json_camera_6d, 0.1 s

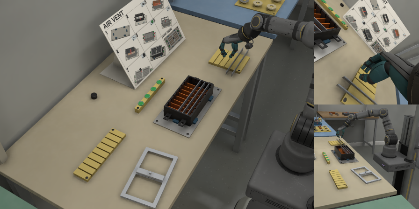R 297 -209 1557, 0 69 72, -85 -37 36, 12, tips 12 27 104, 20 52 106, 6 52 105. Base. Camera 1922, -2 -70 -71
{"arm": {"position": [0.297, -0.209, 1.557], "rotation": [-0.521, 0.615, -0.592, -0.854, -0.373, 0.363], "gripper": 0.012, "thumb": [0.012, 0.027, 0.104], "index": [0.020, 0.052, 0.106], "middle": [0.006, 0.052, 0.105]}, "base": [0.000, 0.000, 0.000]}

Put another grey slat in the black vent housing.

{"arm": {"position": [0.339, -0.237, 1.602], "rotation": [-0.511, 0.622, -0.593, -0.859, -0.357, 0.366], "gripper": 0.012, "thumb": [0.012, 0.027, 0.104], "index": [0.020, 0.052, 0.106], "middle": [0.006, 0.052, 0.105]}, "base": [0.000, 0.000, 0.000]}
